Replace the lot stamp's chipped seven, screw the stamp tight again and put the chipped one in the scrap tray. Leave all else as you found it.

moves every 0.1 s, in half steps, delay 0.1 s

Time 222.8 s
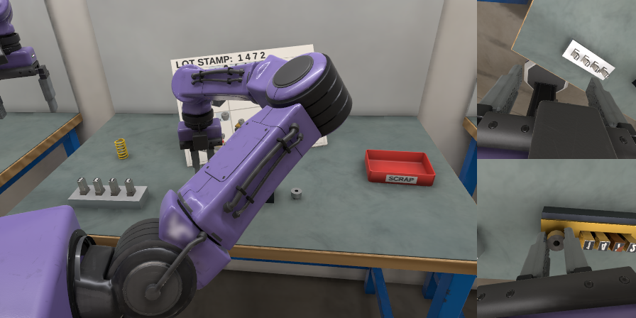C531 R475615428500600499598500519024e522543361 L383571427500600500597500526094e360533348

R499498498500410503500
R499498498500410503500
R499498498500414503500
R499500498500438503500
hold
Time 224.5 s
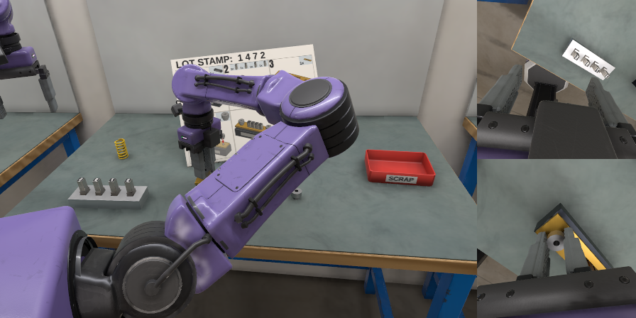C531 R474615428500600499561501579024e527551363 L383571427500600500597500526094e360533348

R499500498500500500497
R499500498500500500497
R500500500500500500497
hold
R500500500500500500497
R499500498500500500497
R499500498500500500497
R500500500500500500497
R500500500500500500497
R500500500500500500497
R500500500500500500497
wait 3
R500500500500500500514
hold
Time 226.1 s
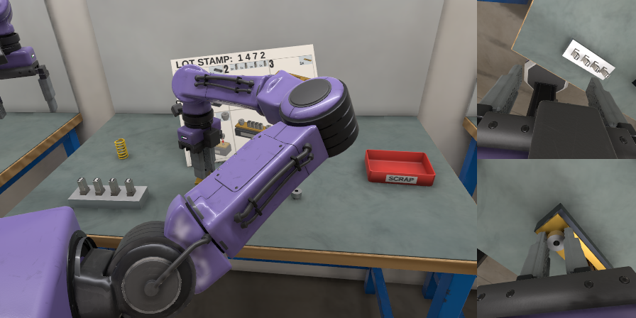C531 R474615428500600499562501579025e527551363 L382571427500600500597500526094e360533348

hold
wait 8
R500500500500506500500
R500500500500528500500
R499500498500554500500
R499498498499572498500
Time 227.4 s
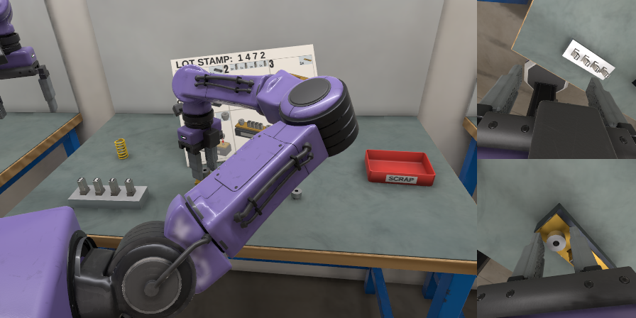C531 R475615428500600499567501574038e526551363 L383571427500600500597500526094e360533348

R499498498499580498500
R500498500500582497500
R500500500502582499500
R502500499502582499500
R502500499500582500500
